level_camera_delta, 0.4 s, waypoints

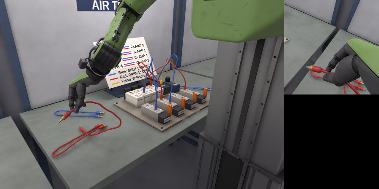R -228 307 597, -17 95 -27, -76 5 65, 0, tips 20 38 125, 22 57 127, 6 33 91, -10 39 106. Base. Camera 1361, 0 39 92, 100 0 0

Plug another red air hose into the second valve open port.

R512500495507480494500t500503499i500497499m500500500r500498498 B500500500
